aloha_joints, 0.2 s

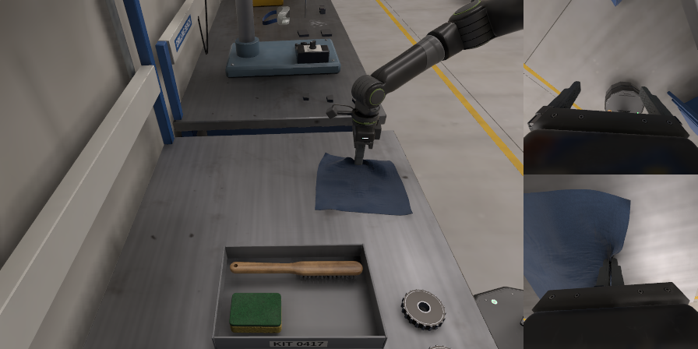R joints -14 59 70 68 -66 29, 284 -647 917, 4 3 -100, -79 -61 -5, 2. L joints 44 9 54 10 -97 5, 641 234 995, 0 0 -100, 0 -100 0, 110. Torso joints 924. Camera 1010 -242 1547, -50 -57 -65, -72 69 -5
[0.768, 0.149, 0.936, 0.177, -1.686, 0.093, 1.00, -0.242, 1.031, 1.220, 1.184, -1.147, 0.509, 0.02, 0.924]

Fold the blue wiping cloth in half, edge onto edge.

[0.767, 0.150, 0.937, 0.179, -1.686, 0.092, 1.00, -0.217, 1.043, 1.314, 1.058, -1.277, 0.642, 0.04, 0.924]
